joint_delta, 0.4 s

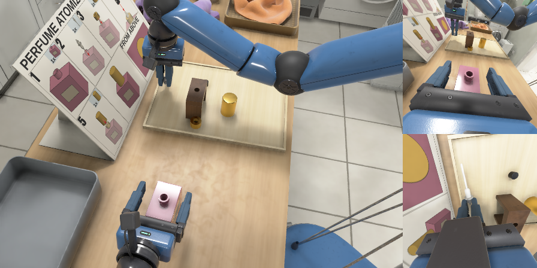R joints 1 47 67 0 -114 77, 674 -231 53, 0 0 -100, -98 -20 0, 11. L joints 12 20 89 79 -103 106, 552 101 88, 5 -97 -24, -100 -6 0, 83. Torso joints 600. Base. Camera 423 382 703, 13 -58 -80, -96 -29 5

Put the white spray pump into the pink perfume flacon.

R500499500500500500499 L500499496499501495500 T503 B500500500
